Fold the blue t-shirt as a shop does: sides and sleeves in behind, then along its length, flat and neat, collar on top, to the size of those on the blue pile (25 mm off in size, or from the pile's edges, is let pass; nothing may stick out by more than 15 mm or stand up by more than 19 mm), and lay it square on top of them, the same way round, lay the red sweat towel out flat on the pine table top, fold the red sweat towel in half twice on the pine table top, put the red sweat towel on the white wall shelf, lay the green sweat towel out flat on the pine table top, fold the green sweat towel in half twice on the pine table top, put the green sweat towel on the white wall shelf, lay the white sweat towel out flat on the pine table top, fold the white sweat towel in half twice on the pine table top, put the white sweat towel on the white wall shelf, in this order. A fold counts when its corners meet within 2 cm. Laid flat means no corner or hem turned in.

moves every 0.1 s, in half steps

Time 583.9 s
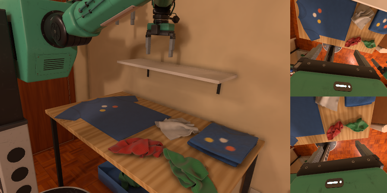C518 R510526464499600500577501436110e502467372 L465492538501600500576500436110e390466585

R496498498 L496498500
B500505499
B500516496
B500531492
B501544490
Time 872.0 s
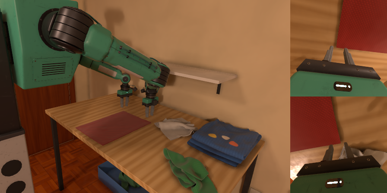C518 R505636548497600497569504573036e509546461 L462635589497600498431496427036e378543579

R498526499e479510517 L500524500
R498526499e480508520 L499528497
R498526499500498500500 L497526497500498500500
R497526497 L499526497
R497526497 L499526497
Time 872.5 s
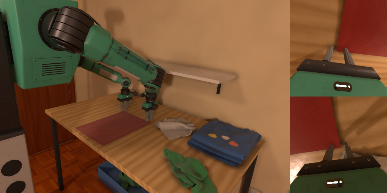C518 R505644548496600497568505573036e505549464 L462643589497600497432495427036e380547576

R499520497500500500500 L499520497499500502500
R499514497 L499514497
hold
R499500497 L499502497501500498500
hold
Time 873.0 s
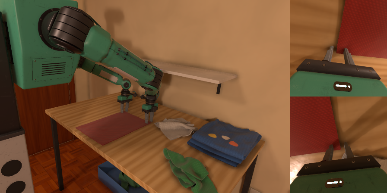C518 R505647548496600497568505573036e503551465 L462646589496600496432495427036e382549574

hold
R499500497500500500492 L499502497500500500492
hold
R501498498500500500492 L498502499500500500492
L500502500501500498492
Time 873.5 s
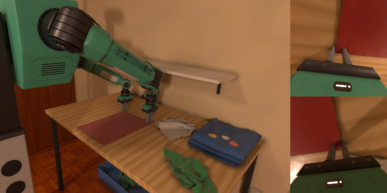C518 R505647548496600496568505573021e502551465 L462646589496600496432494427021e382549574

R498500499500500500492 L500502500503500499492
L498502499502500501492
R499500497500500500494
L499502497500500500494
R500502496500500500497
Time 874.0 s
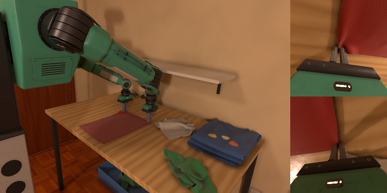C518 R505647548496600496568505573006e502551466 L462645589496600496432495427010e382549574

L499504497500500500496
hold
L498506499500500500497
R499504497500500500497
hold
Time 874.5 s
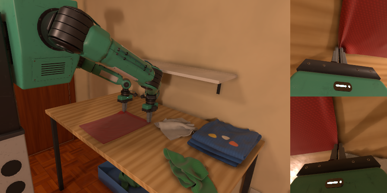C518 R505646548496600496568505573004e502550466 L462645589496600496432494427003e382549574

R499506497
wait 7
R494492493501500498500 L493490495503500499500
R489474486502502496500 L488472488
R481456479503502497500 L480452480503502497500
R473440471503502497500 L473438473504502495500
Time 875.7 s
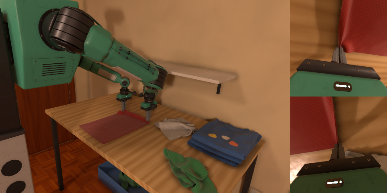C518 R503641546498600497568504573003e508548461 L460640587497600498431497427003e376546578

R468436464504502495500 L465438465504500495500e452466529
R463440460504500495500 L465440461504500495500
R464444458506500496500e537472466 L463446460503500497500
R460448456504500495500 L461446459503500497500
R460448456504500495500 L459446458504500495500
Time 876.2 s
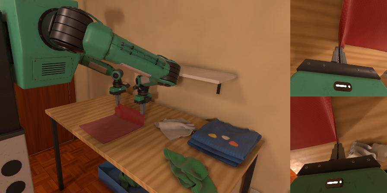C518 R493626536502600502569497572003e520541450 L450624577502600502431503428003e362538585

R460446456504500495500 L460446456504500495500
R460440456503500497500 L462440457504500495500
R461436459503500497500 L463436460503500497500
R461436459504500495500 L463434460503500497500
R461436459504500495500e517472486 L462436457506500496500
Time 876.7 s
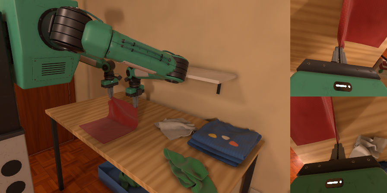C518 R482609524506600507569491572003e526535442 L440608566506600506431509428003e349531588

R460444456504500495500e514474489 L462446457506500496500e473474508
R460458456504500495500 L461458459503500497500
R460480456504500495500 L461478459503500497500
R459502458504500495500 L460498456504500495500
R460524456504500495500 L460522456507500494500
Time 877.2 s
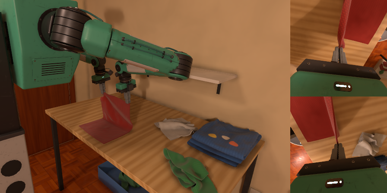C518 R471601513511599511568484572003e528532439 L429600555511599511432515428003e341528589

R460540456505500493500 L460540456507500494500
R460554456507500494500 L459554454507500494500
R460560456507500494500 L460560456507502494500
R460560456507500494500 L460560456505502493500
R461556459507500494500e482540496 L462556457505500493500
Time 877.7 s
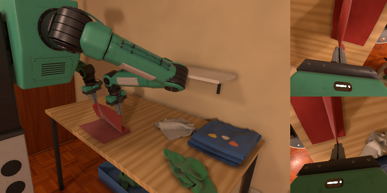C518 R461615502516597517567477570003e524543436 L418614543516597516433523430003e336537585

R461556459508500492500 L461554459507500494500
R464554458508500492500 L463552460508500492500
R464554458508500492500 L463552460508500492500e490536483
R467550461508500492500 L467550461508500492500
R472542468 L472540468507500494500
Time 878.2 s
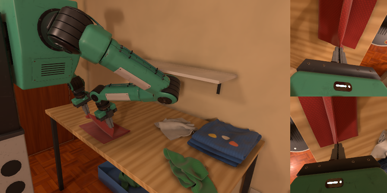C518 R451630491522595523566468568003e518556434 L408629533522595523435532431003e332548580

R481530479503498497500 L479528478
R490516489 L490516487503500499500
R498504495501500498500 L498504495
hold
hold
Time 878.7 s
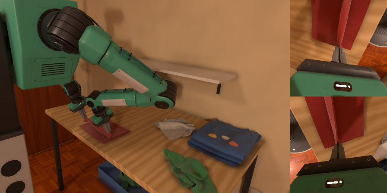C518 R448634488523594525565466568003e516560434 L406633530523594525435534432003e331551578

hold
R496502494 L497502497501502498500
R493506491503502499500 L494506493
R489512486 L491510490503502499500
R487514484503500497500 L490514489504502500500
R487516484e491510500 L490516489505502498500
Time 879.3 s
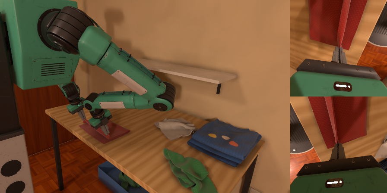C518 R446637486524593526565464567003e514562433 L404636529524593526434535433003e330553577

R487518484503502499500e491510500 L490518489503502497500
R487520485503502499500 L490518489503502499500
R489520486 L490518489503502499500
R492516488501500498500 L491516490
R495512491 L494512493
